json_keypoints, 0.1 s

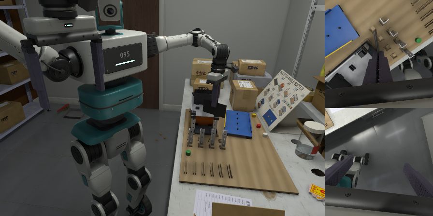R 371 -347 488, 0 0 -100, 0 -100 0, 128. L 390 353 223, 1 -1 -100, 2 -100 1, 3. Base. Camera 833 -583 684, -58 69 -44, 77 64 1
{"right": {"points": [370.9, -347.5, 608.4, 370.8, -273.3, 488.5, 370.7, -421.3, 488.3]}, "left": {"points": [388.5, 353.7, 343.5, 390.5, 341.5, 223.5, 390.0, 364.3, 223.4]}, "base": [0.0, 0.0, 0.000]}

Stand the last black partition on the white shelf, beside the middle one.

{"right": {"points": [370.7, -347.5, 608.4, 370.8, -273.5, 488.4, 370.7, -421.5, 488.4]}, "left": {"points": [346.3, 390.7, 349.5, 348.6, 380.8, 229.5, 343.5, 400.2, 229.5]}}
